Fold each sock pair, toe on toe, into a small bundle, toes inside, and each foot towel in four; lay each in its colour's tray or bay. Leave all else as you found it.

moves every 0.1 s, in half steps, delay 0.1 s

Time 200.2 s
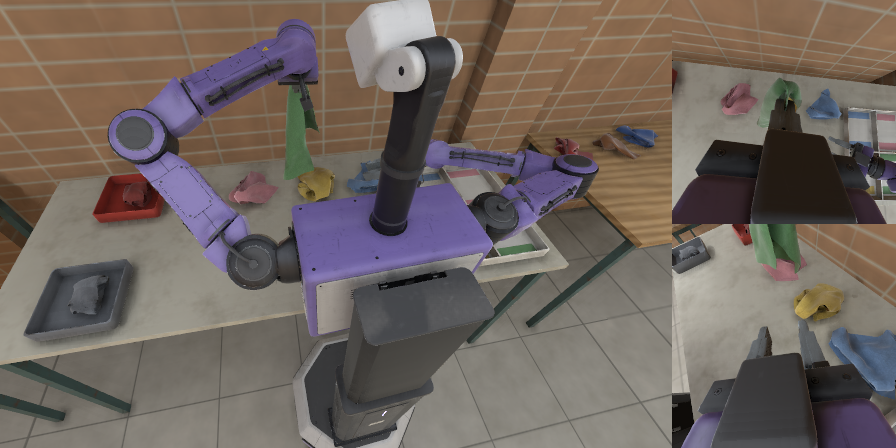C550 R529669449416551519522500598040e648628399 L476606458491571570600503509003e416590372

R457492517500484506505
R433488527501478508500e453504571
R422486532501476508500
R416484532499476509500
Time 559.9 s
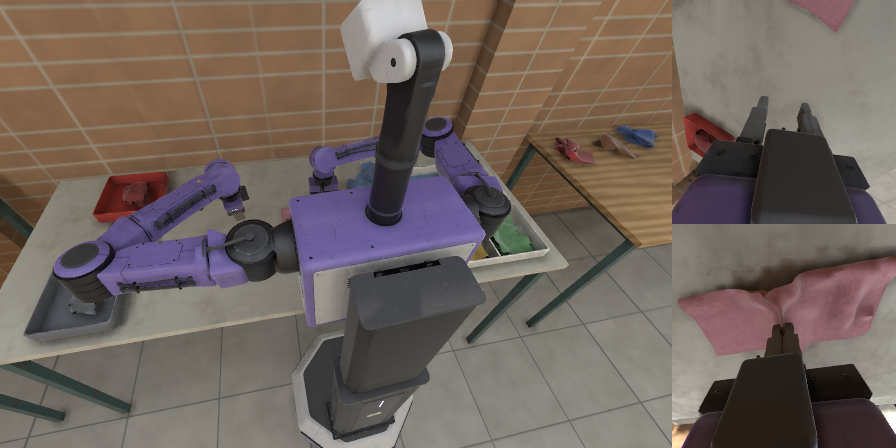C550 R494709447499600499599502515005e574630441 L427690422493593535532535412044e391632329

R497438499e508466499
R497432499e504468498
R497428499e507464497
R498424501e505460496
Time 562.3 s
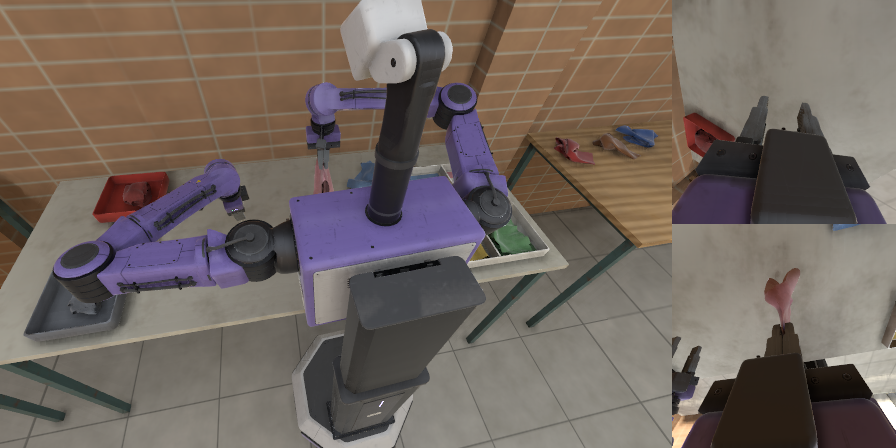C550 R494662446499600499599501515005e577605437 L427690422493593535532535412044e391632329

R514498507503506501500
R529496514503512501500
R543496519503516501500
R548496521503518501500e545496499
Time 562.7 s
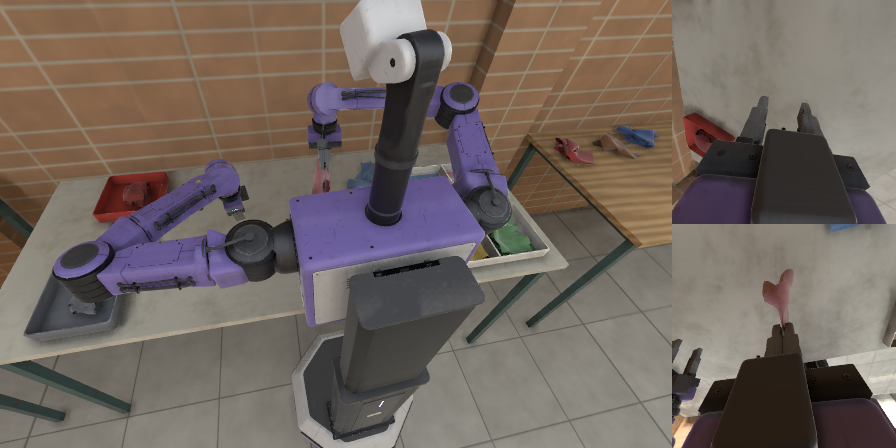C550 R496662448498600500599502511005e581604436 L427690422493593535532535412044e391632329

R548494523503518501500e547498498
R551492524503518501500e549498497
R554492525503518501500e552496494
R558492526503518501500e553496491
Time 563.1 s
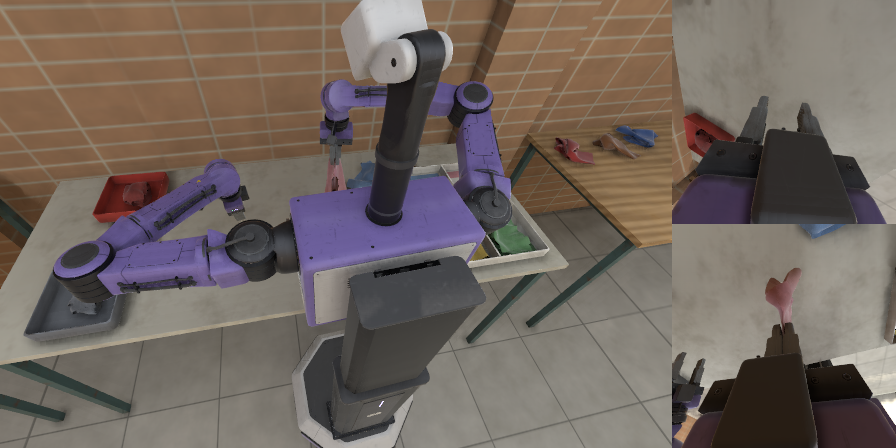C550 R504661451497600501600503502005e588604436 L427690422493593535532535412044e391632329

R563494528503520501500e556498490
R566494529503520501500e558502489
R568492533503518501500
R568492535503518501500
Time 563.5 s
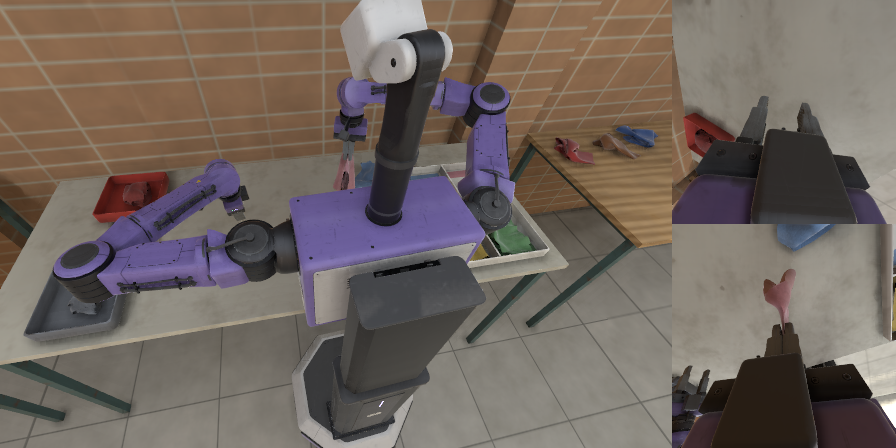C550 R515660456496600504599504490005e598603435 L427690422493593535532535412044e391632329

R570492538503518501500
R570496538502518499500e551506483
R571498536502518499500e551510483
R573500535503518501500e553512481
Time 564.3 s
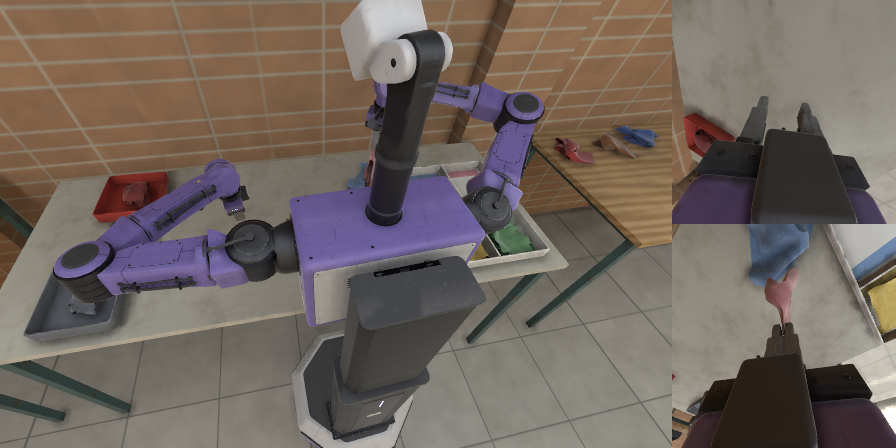C550 R542658469496600508594506467005e619607427 L427690422493593535532535412044e391632329

R585498539504526505500e552518470
R588498540504528505500e552518468
R592500540504528505500e549520467
R597502540504528505500e545522468
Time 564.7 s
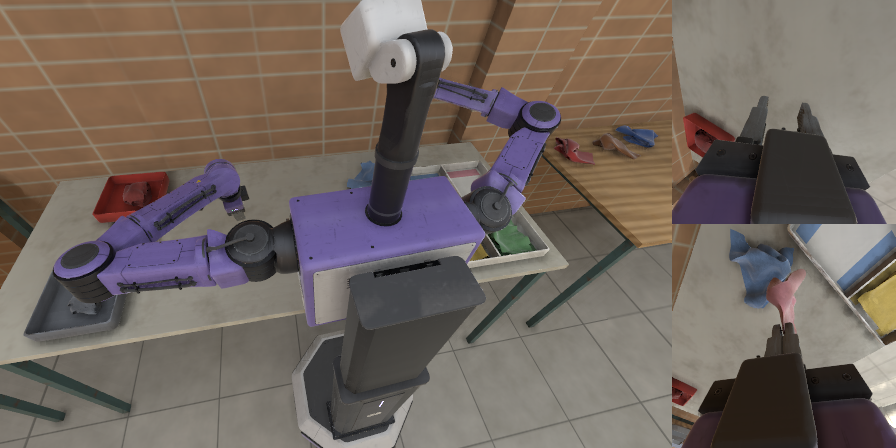C550 R555658475495599511588510454005e626609423 L427690422493593535532535412044e391632329

R601502545504528505500e545524467
R597502547503526503500e534520473
R568502535503518501500
R535502518
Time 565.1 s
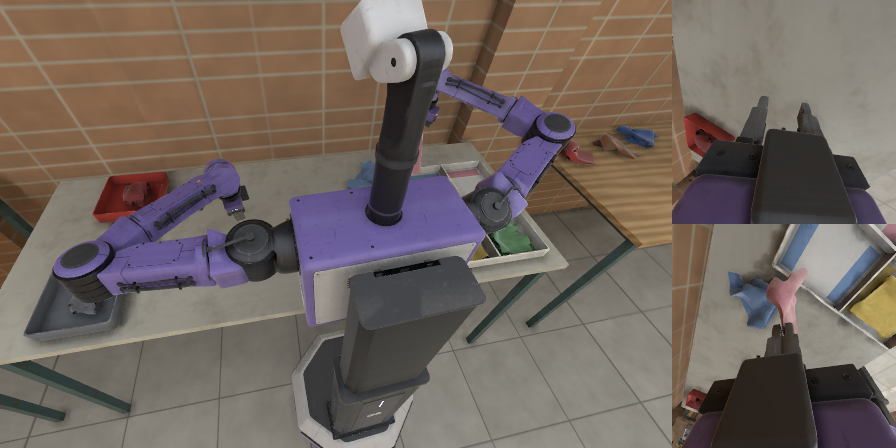C550 R572658483494599514579513440005e634613417 L427690422493593535532535412044e391631329

hold
hold
R497498499500500500500
R503498501
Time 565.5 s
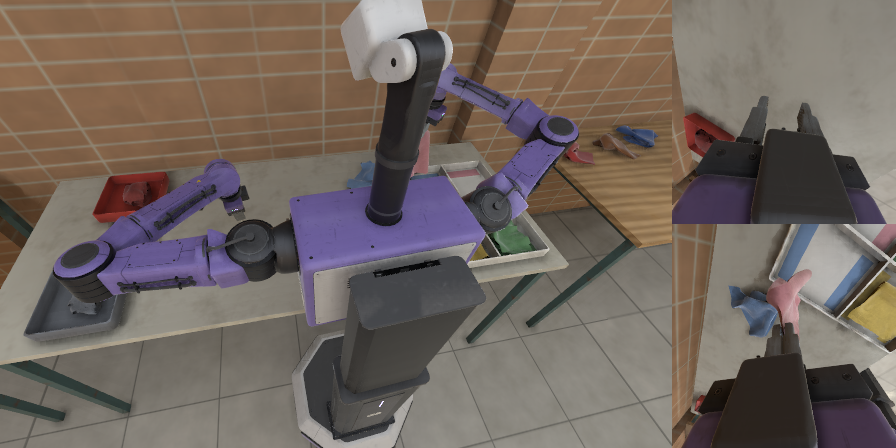C550 R576658485494599515577514437005e635614416 L427690422493593535532535412044e391632329

R533500517501508502500
R566500534502518504500
R590500545504526505500
R599498550504528505500
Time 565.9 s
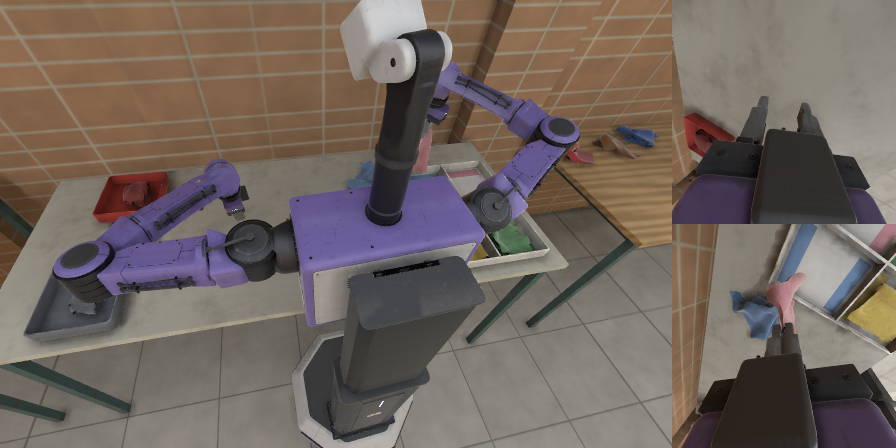C550 R581658488494599515574515434005e636614415 L427690422493593535532535412044e391632329

R600498550504528505500
R596500549504528505500e510514492
R593500548504528505500e507514495
R589500548506528504500e503512501
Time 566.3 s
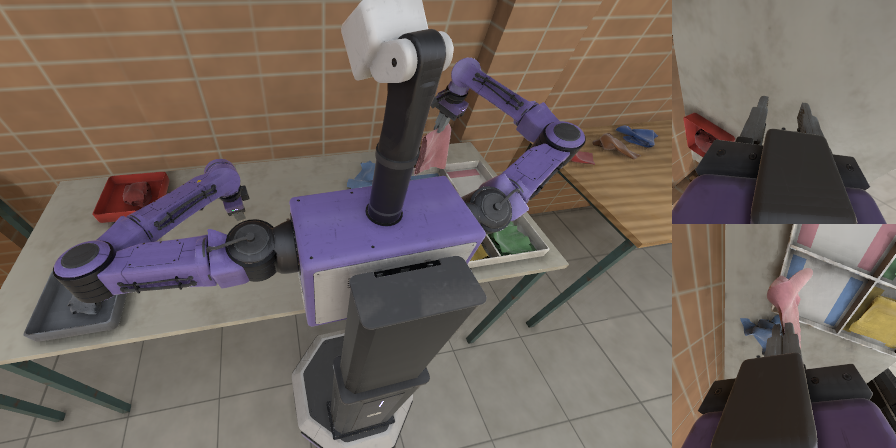C550 R598658496493598518561518423005e639616413 L427690422493593535532535412044e391632329

R583500544506528504495
R575502541506526504500
R569504536504522505500
R565506536504518505500
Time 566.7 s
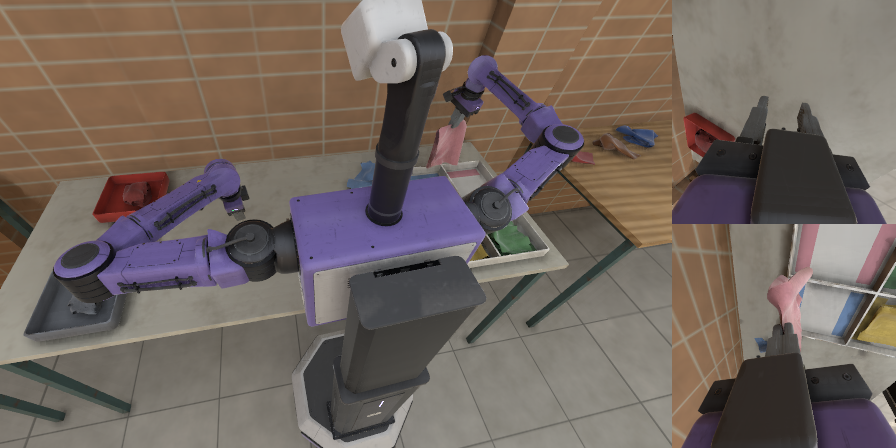C550 R613658504494597522547522415004e639617413 L427690422493593535532535412044e391632329

R563508537503516503500
R561508538503514503500
R561510538503514503500
R560512536506512504500
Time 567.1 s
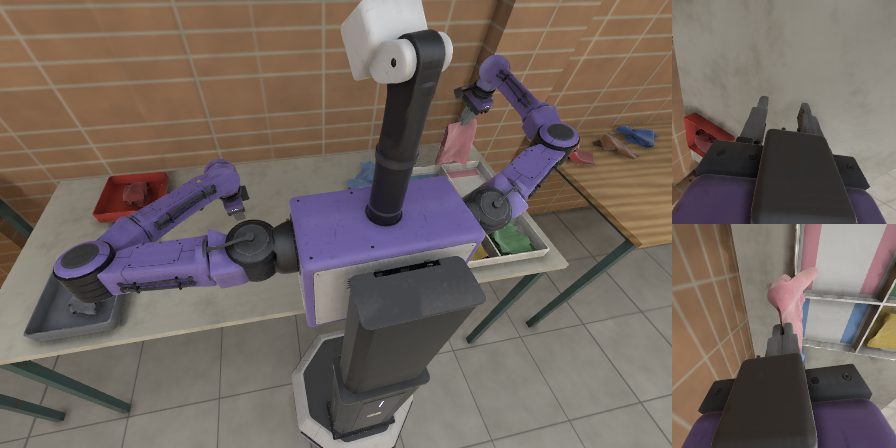C550 R624660511493597524537525411004e637617415 L427690422493593535532535412044e391632329

R559516534506514504500
R556516531505514502500
R547514526503514503500
R538510523503512503500
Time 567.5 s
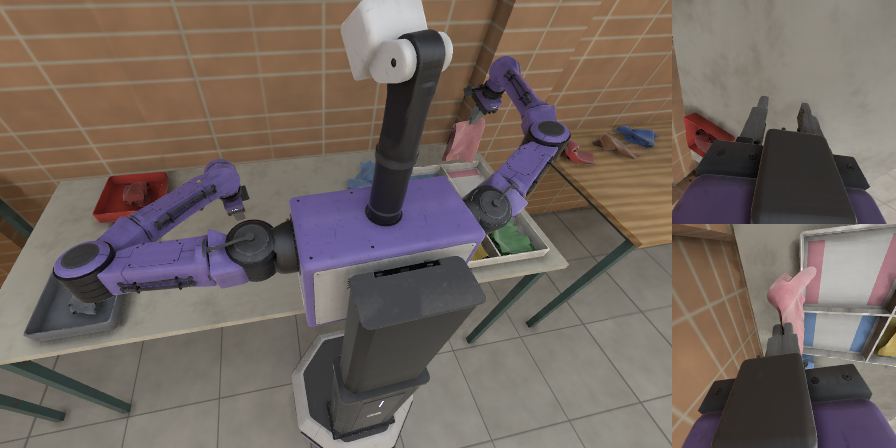C550 R635662517493596527530528409004e634618419 L427690422493593535532535412044e391632329

R528508516503512503500
R521506513503512503500
R513504505503510503500
hold
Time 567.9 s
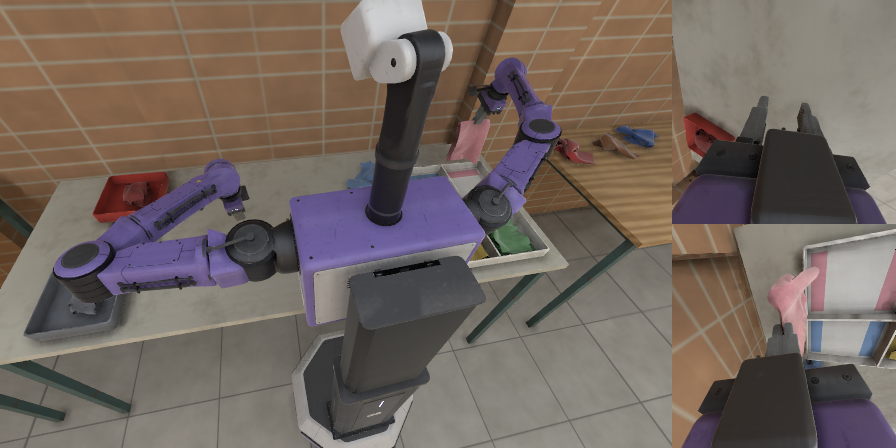C550 R640664520493595529522530407004e631619422 L427690422493593535532535412044e391632329

hold
hold
hold
hold
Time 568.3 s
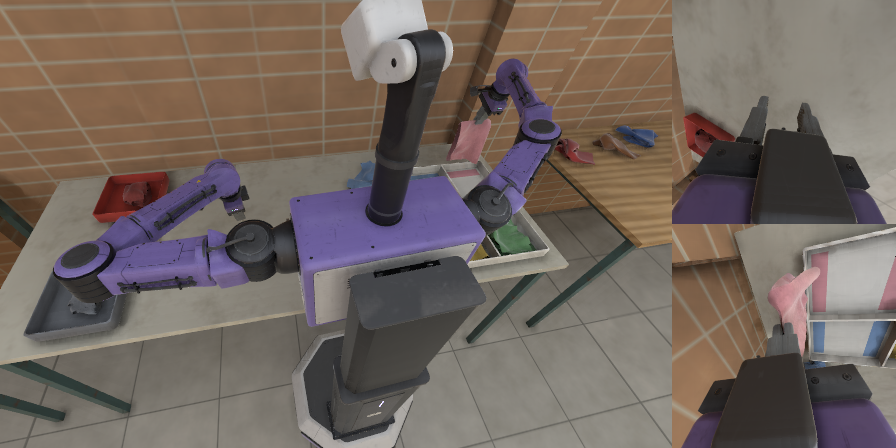C550 R641664520493595530520531407004e631619422 L427690422493593535532535412044e391632329

hold
R496502512504500500500
R494504526510500503500
R492508538514500503500
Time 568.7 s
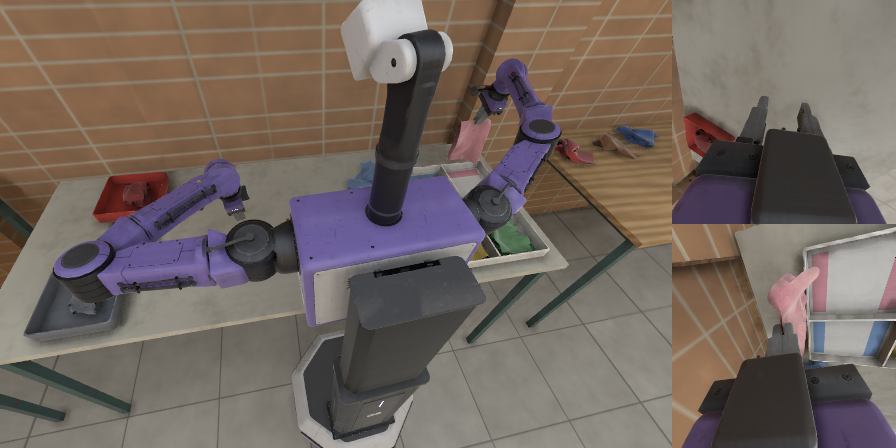C550 R641664521493595531520531407004e631619422 L427690422493593535532535412044e391632329

R491510542516500502500e486516519
R494512537516500502500
R495510530516500502500
R498516516
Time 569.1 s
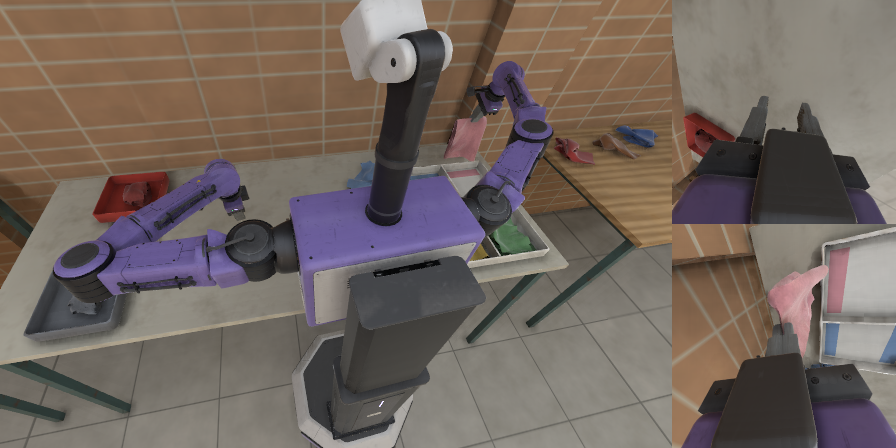C550 R640666528491592539519540410004e628621425 L427690422493593535532535412044e391631329

R502522506
R501526497503500501500
R502526495
R503520490
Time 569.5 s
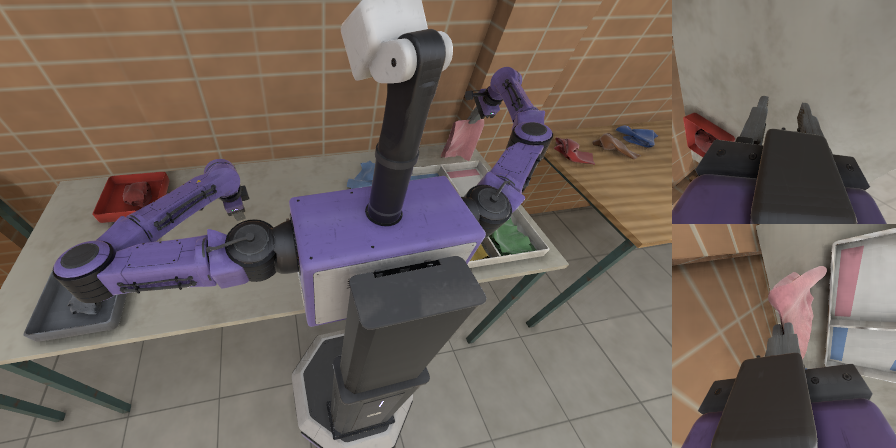C550 R640670529491590542519543412004e629623424 L427690422493593535532535412044e391632329

R502512484
R505506474
R508504462
R510506455
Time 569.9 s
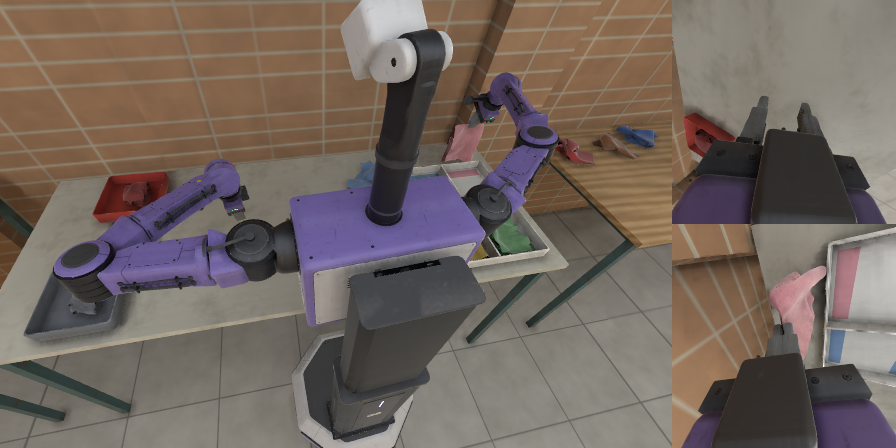C550 R640672527491590543519544412004e633623421 L427690422493593535532535412044e391631329

R510508451
R512512450
R512516450501500502500
R510520451
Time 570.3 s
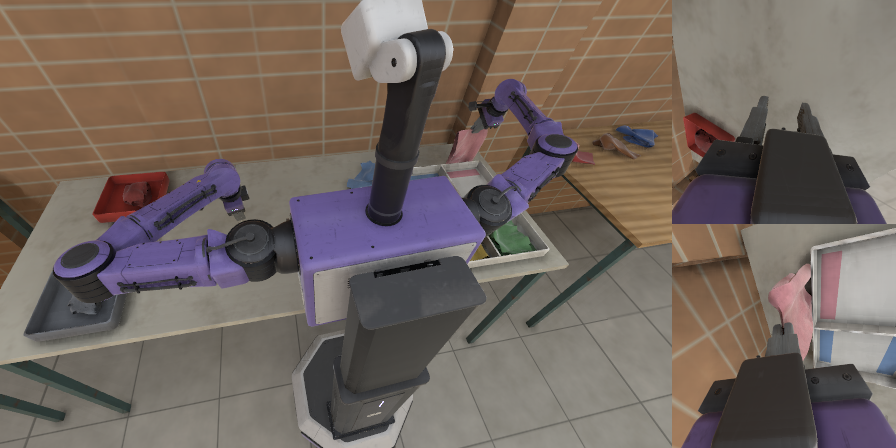C550 R642674519491590543519544412004e641624412 L427690422493593535532535412044e391631329

R511522452
R511526452501500502500
R510528455
R510530455503500501500
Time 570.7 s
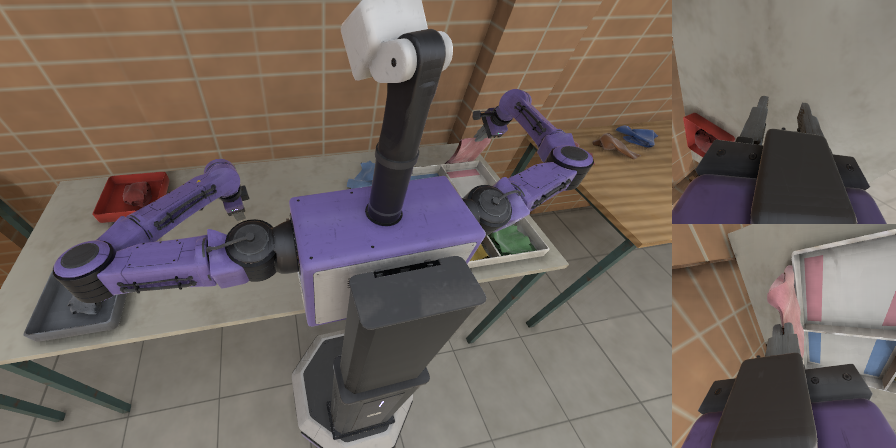C550 R644678510490589544519545413004e647626403 L427690422493593535532535412044e391631329

R508534456503500501500
R506536456504500500500
R503540455505500502500
R503542455
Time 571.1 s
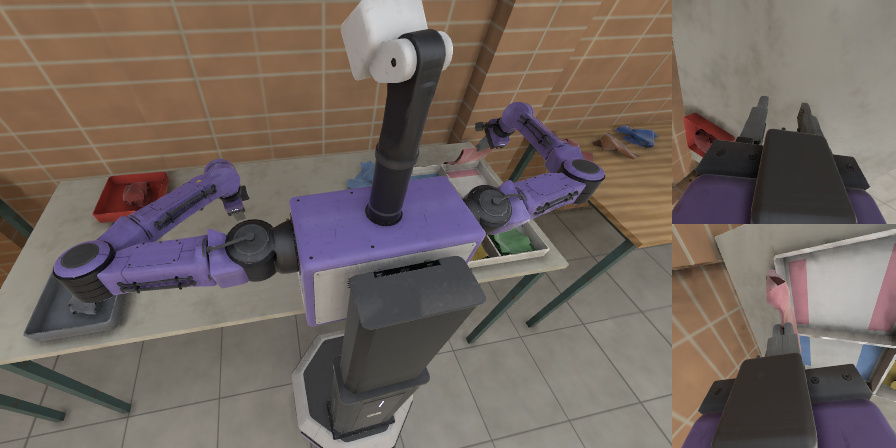C550 R645683503490589545519546413004e651630395 L427690422493593535532535412044e391631329

R505544455503500503500
R507544458503500501500
R509546459504500500500
R508546462504500500500
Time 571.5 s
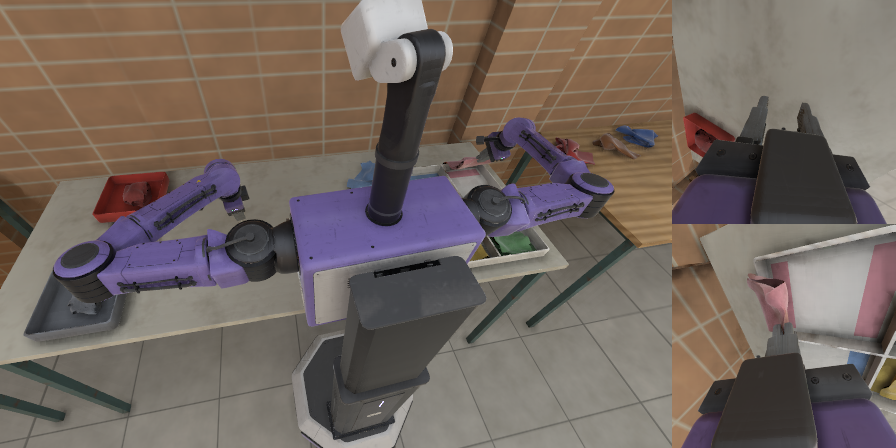C550 R646691495489587547518549415004e653633386 L427690422493593535532535412044e391631329

R509546459504500500500
R508542462505500502500e506504463
R506542463
R505542465504500500500
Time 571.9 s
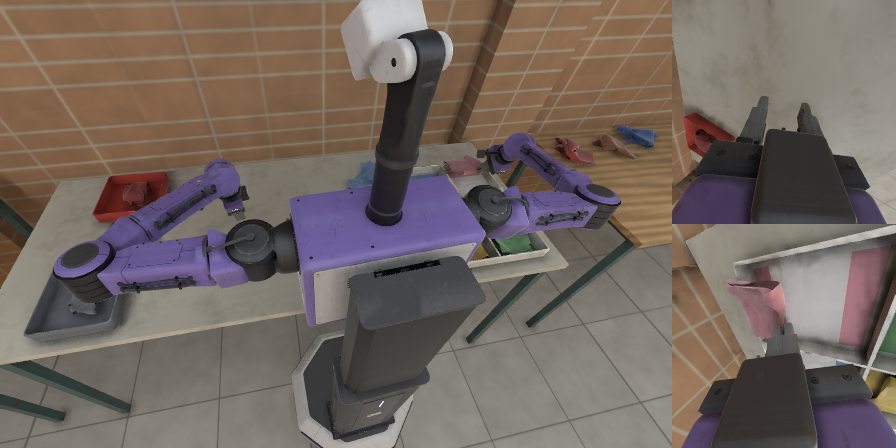C550 R648699488489586550518551416004e655635379 L427690422493593535532535412044e391631329

R505542465504500500500
R507538469
R508534471505500502500
R508532471
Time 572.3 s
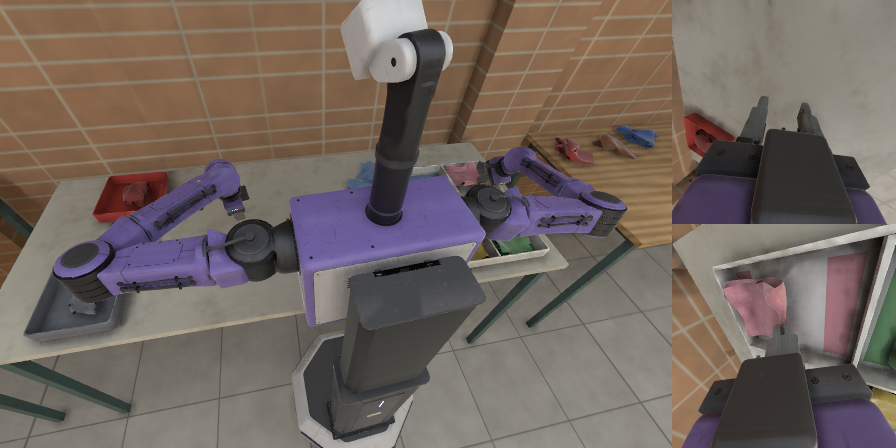C550 R649706482489585552518553417004e655636374 L427690422493593535532535412044e391631329

R510532472505500502500
R508530473
R506530474504500500500
R505526474504500500500
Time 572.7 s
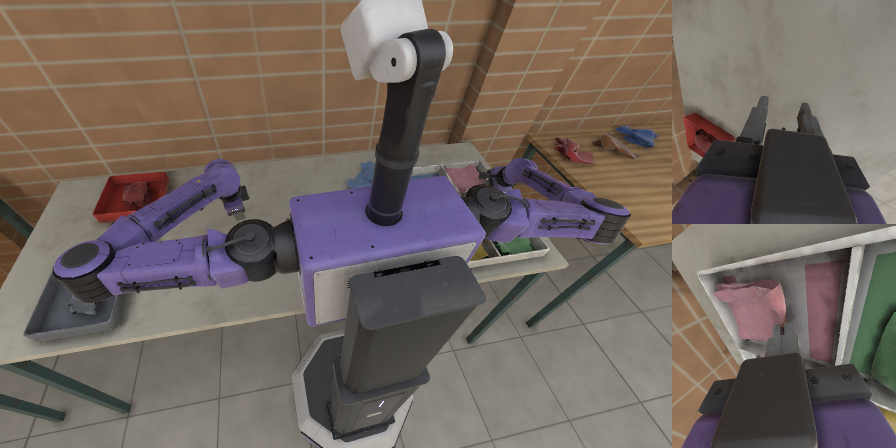C550 R651713477488583554517556419004e655637369 L427690422493593535532535412044e391631329

R503524477504500500500
R503518481504500500500
R502514488504500500500
hold
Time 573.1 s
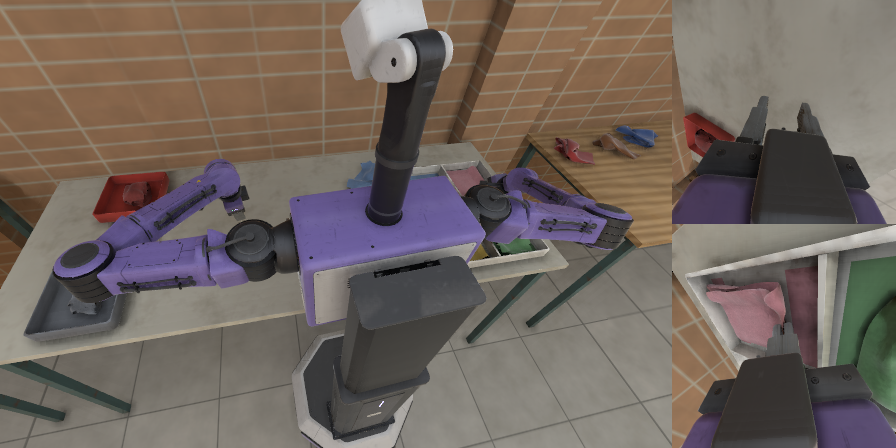C550 R651717473488582556517558420004e655638366 L427690422493593535532535412044e391631329

hold
hold
R500502496
R501502491
R502500488
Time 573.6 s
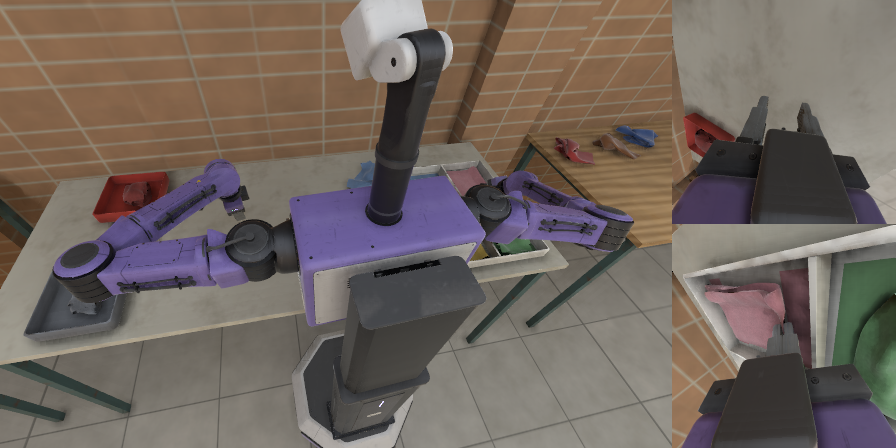C550 R651717472487581557517559421004e655638365 L427690422493593535532535412044e391631329

R501498491500500500514
R500498494500500500504
R499500498500500500508
R500498500
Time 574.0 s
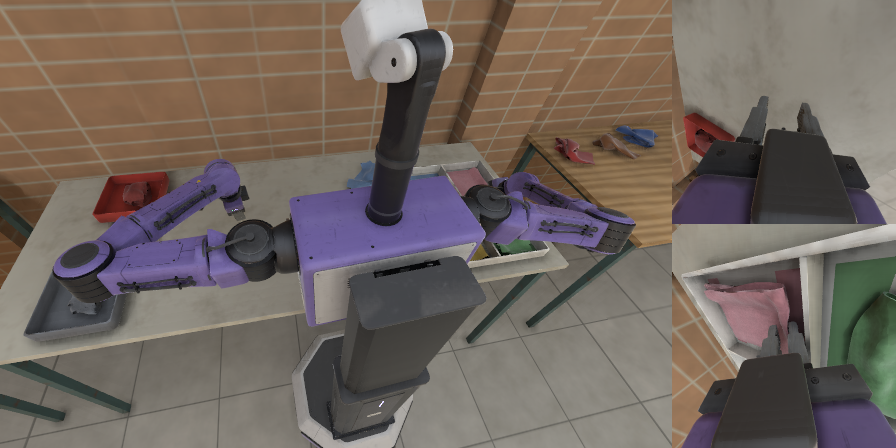C550 R651717471488581557518559421005e655638364 L427690422493593535532535412044e391631329

hold
hold
R500498500500500500505
R502498499
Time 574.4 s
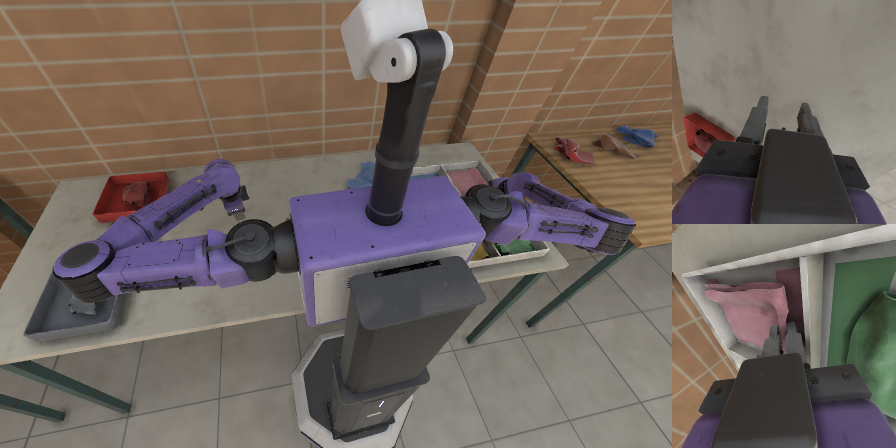C550 R651717471487581557518559421017e655638364 L427690422493593535532535412044e391631329

R502496499
R503494497
R501492493
R501488487
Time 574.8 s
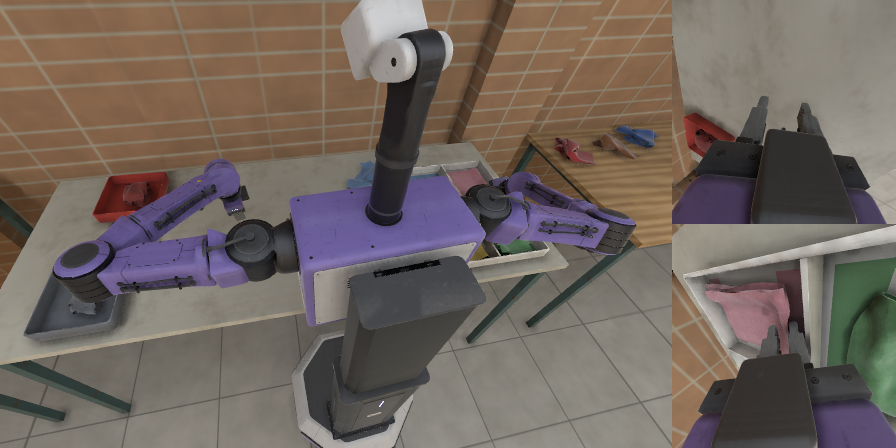C550 R652716471487581557517559421017e655638363 L427690422493593535532535412044e391631329

R502482484
R504476479
R504472479
R501470482
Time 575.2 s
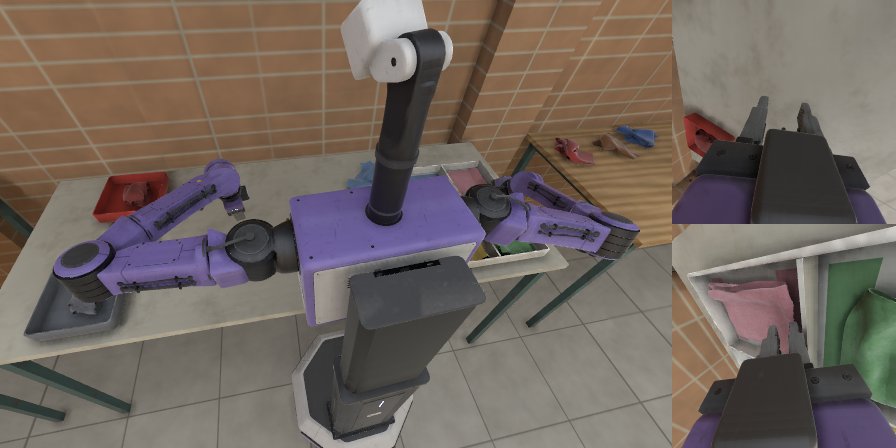C550 R652713468488581557518559421017e654638358 L427690422493593535532535412044e391631329

R501466487498500501503
R496464491496500500500
R491462493490498497503
R484456493487496495500
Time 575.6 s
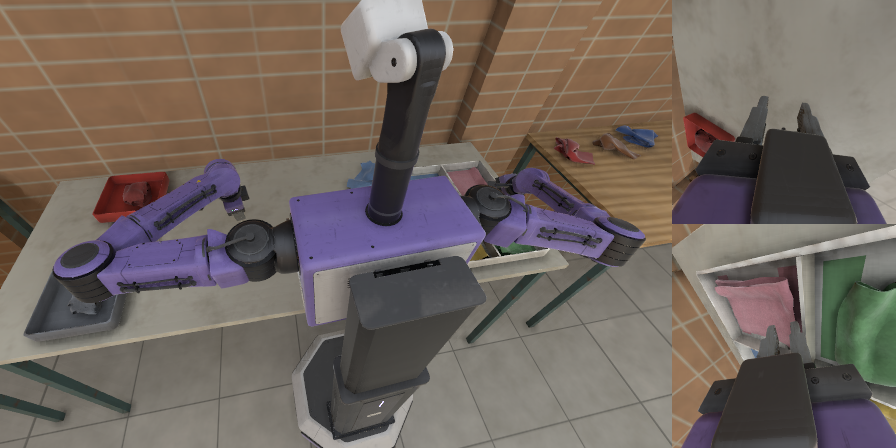C550 R652708465488582557517558420020e654637355 L427690422493593535532535412044e391631329

R482448494487494495500
R480444493487494495500
R480442493485494495505
R478444494485494495500
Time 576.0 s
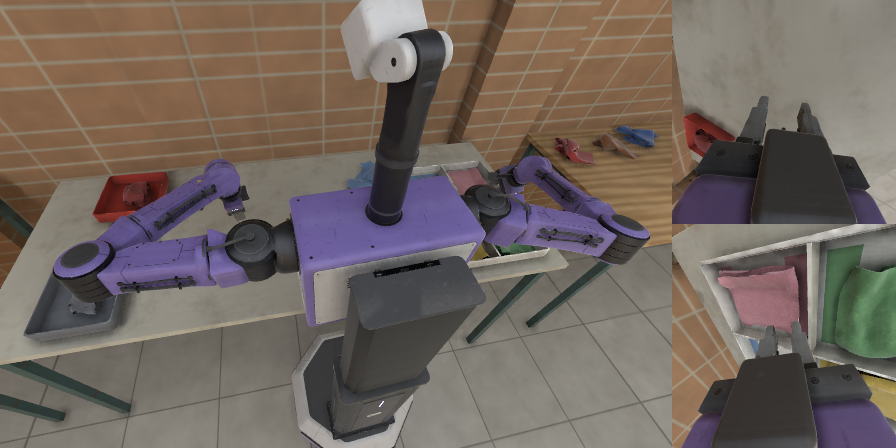C550 R649698464489586549522550416028e654634356 L427690422493593535532535412044e391631329

R479450496484494493500
R481462497484494493500
R486472497487496495500
R493484499490498497500
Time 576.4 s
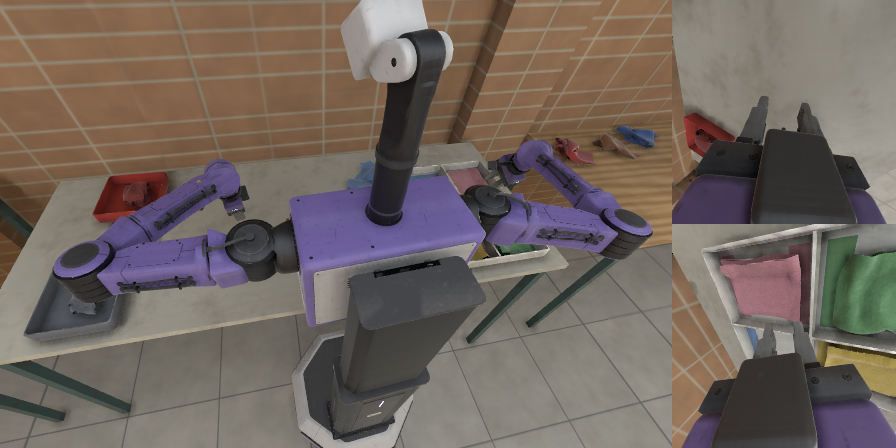C550 R646690463490590542526543413028e655632358 L427690422493593535532535412044e391631329

R497492499495498498505
R500498500
R500500500500500500500
hold
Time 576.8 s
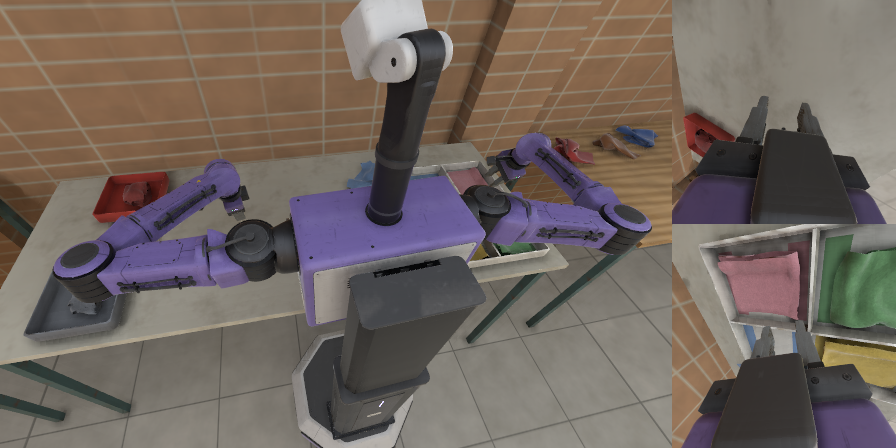C550 R645688463491592538528539412033e655631359 L427690422493593535532535412044e391631329

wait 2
R491496499501488497503 L509500507501508497500
R480492499504476494500 L518502517505516496500
R471486499505466491497 L525502524506522493500
R468484500505464491500 L528504527508524494503
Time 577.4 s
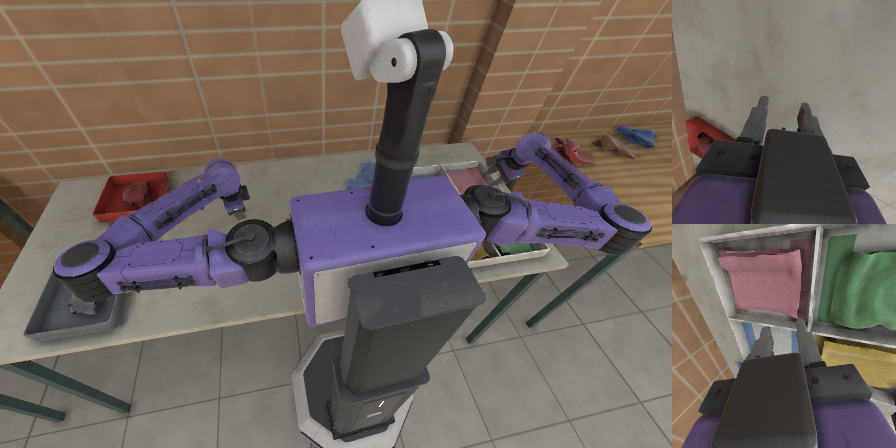C550 R644688463490592538533539414036e655632359 L428690423495593536529536411044e391631330

R463482500505464491500 L534504529508524492500
R463482500505464491500e500508500 L535504533508524492496
R461478501505464491500e500512500 L538504534508522492500
R462476503505464491500 L538502534508524494497
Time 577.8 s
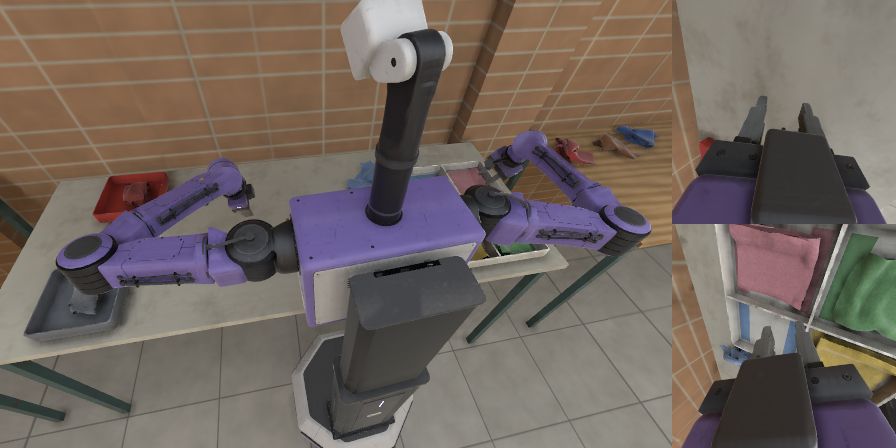C550 R638685463487591539553539425032e655632359 L434691428504592540518539409045e390631333

R460476501505464491506 L539502536508524494500
R457476500505464491503 L540504540508524492500
R456476499505464491500 L543504541508524492500
R454474499505464491500 L543504541508522492500e499500546
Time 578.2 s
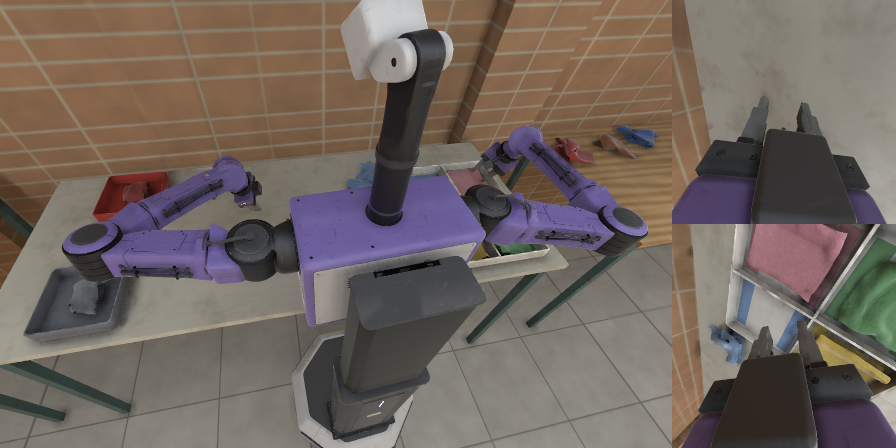C550 R631681463483591538570538440035e655634360 L441691435514589543506542410042e390630340

R454476499505466491500 L543504541508522494503e501502545
R454476499505466491500 L544504538508524494500e503504544
R454480499506464493500 L544502538508524494496e503504544
R455480497506464493503 L542500539508524492495
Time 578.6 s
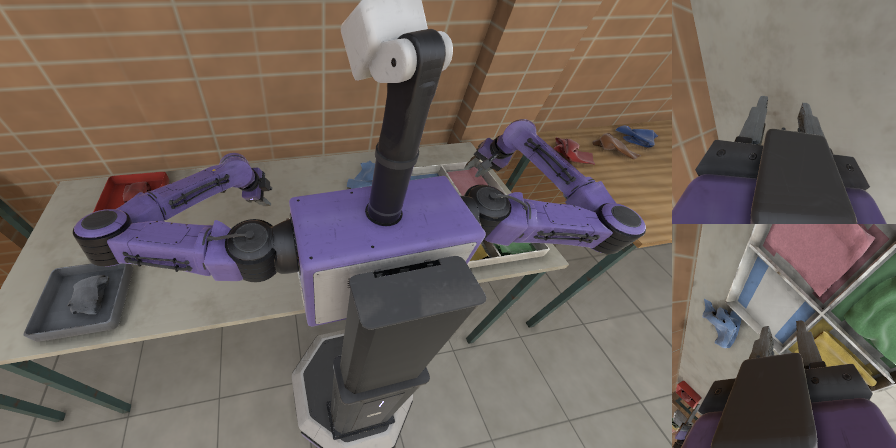C550 R623676463480591537583536458035e655634362 L448692442523587544495546411045e390630348

R455480497505464491500 L544502538508524492500
R455480497505464491503 L543502536508524492500
R455482497505464491500 L545506536508522492500
R457484496505464491500 L545508536508522494500
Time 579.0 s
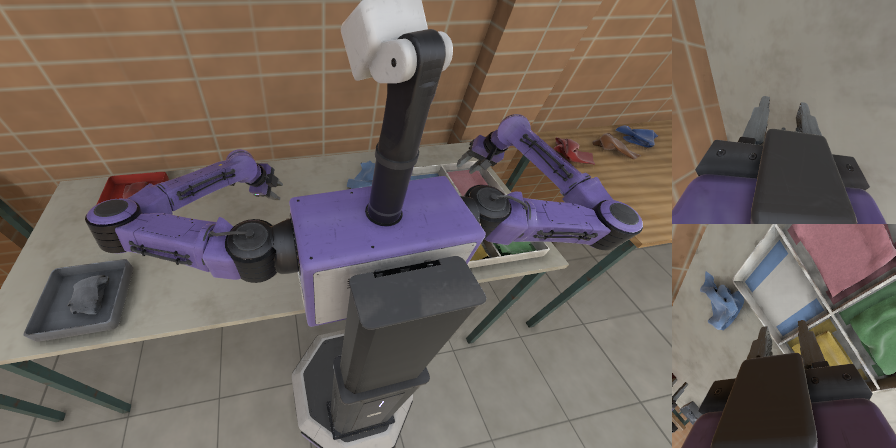C550 R615673463477590536592532478039e655634365 L456692449533584543484550415040e392630356

R457484496505464491500 L547508535509522496500
R457486496506464493500 L547508535512522497503
R459486495511466495500 L549512536514522497500
R458488493513466499504 L553516539514522497495
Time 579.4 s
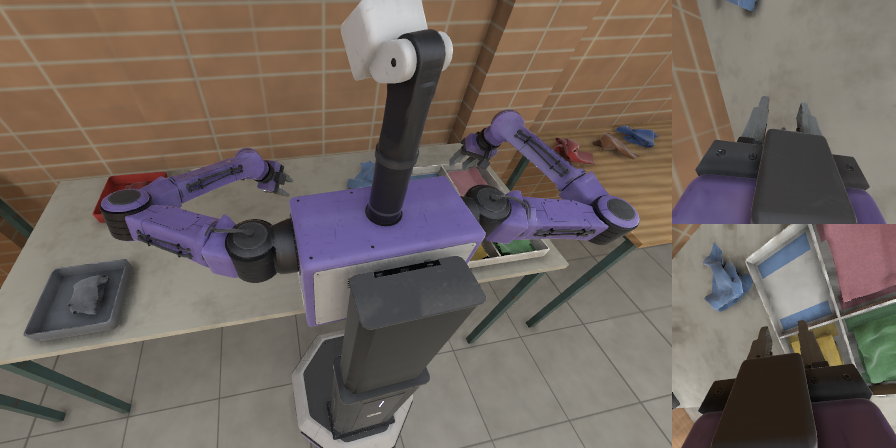C550 R607670462474591533596528500039e655634368 L464694455541580543474555421043e394631364

R459488491516466502500 L555518540514522498500e522520549
R457490490517466504500 L555520540514522498500e524524548
R458490491517466504497 L556522542514520498500e525528546
R455490490517466504500 L557522544516520498500
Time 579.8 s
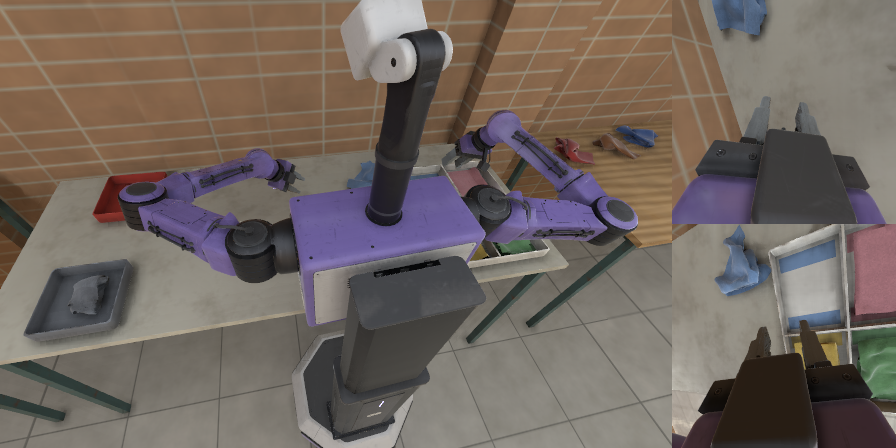C550 R600668461467587535594527522043e655635367 L474697462548576543465562430038e398634373

R455490490517466504500 L559526543514520498500
R452490489517466504500 L559526543514522498503
R451488492516466502500 L560526540514522498500
R454488493516466502500 L557526539514522497494
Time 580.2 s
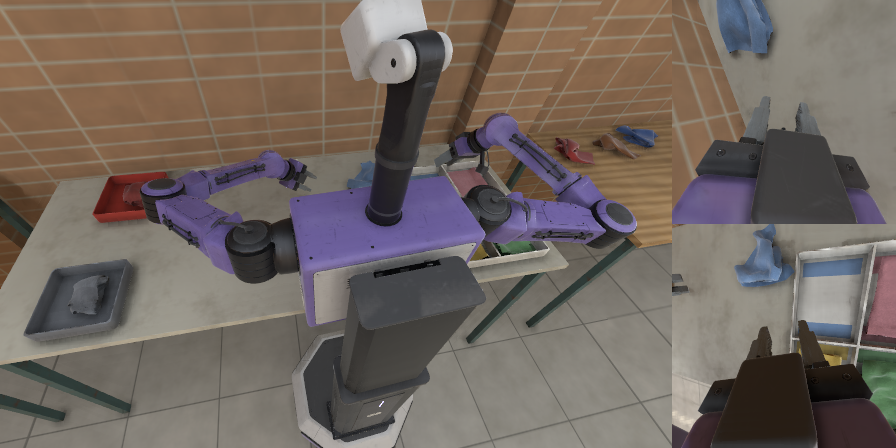C550 R591666459456583536585525546040e655636367 L485702470555572542456568442041e406640384

R456488492517466504500 L554524536516520496500
R458490491517466504505 L549522534516520498500
R459490489517466504500 L544522529514520498500
R459490491517466504500 L543520526514522498500e536544520
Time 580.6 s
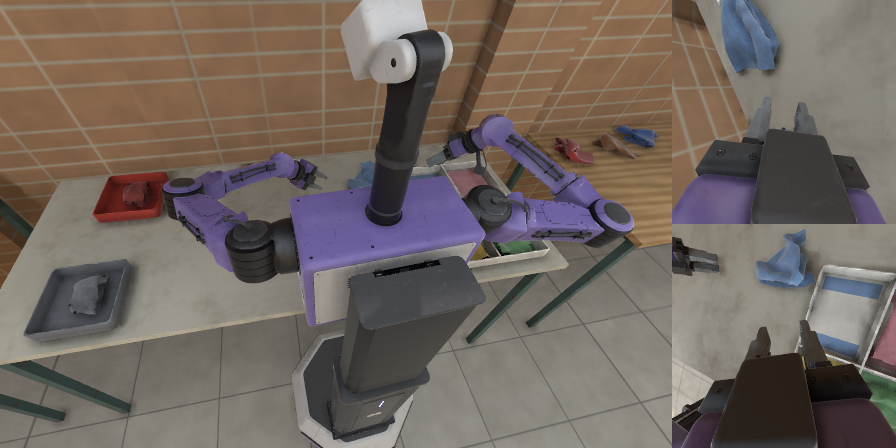C550 R584664458449579534575521563045e655637368 L494706476561567541451573452035e411645389

R462492492517466504500 L538518523514522498500e537550515
R462494492517466504500 L530516520514522498503e532544510
R467494492519464503500 L521512515514520498500
R471494492517464504503 L513508510514520497496
